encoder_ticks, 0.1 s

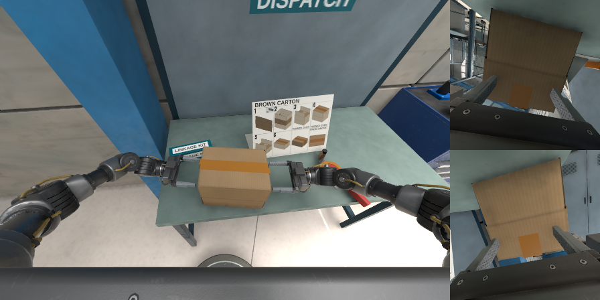R joints 41 51 -80 81 -14 53 37, 471 -203 979, 6 99 -10, -100 6 0, 110. L joints 41 38 -66 72 -42 50 21, 491 128 979, -6 -99 -10, 100 -6 0, 110. Torso joints 898. Base. Head 0 52. Camera 126 0 1588, 62 0 -78, 0 -100 0
2520,2627,1137,2965,1886,2654,2470,110,2516,2477,1299,2864,1569,2616,2293,110,898,0,0,2048,2048,2634

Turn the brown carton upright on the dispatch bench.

2506,2621,1147,2993,1894,2616,2476,110,2519,2457,1295,2865,1568,2601,2295,110,898,0,0,2048,2048,2634
